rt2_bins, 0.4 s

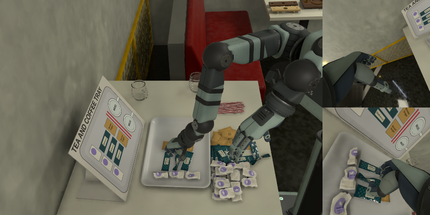R 506 -245 41, -5 9 -100, 48 -87 -10, 17, tips 14 19 90, 14 60 91, 5 36 63, -9 34 56. L 471 117 457, 0 0 -100, -100 0 0, 81, tips 13 10 103, 18 -89 104, 3 -89 105, -11 -90 102. Base. Camera 842 529 1065, -27 -70 -66, -91 42 -7

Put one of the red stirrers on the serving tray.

0 125 126 129 128 128 126 202 128 129 128 128 127 128 128 128 128 128 128 128 128 128 128 128 128 128 0 128 128 128 128 128 128 128 128 128 128 128 128 128 128 128
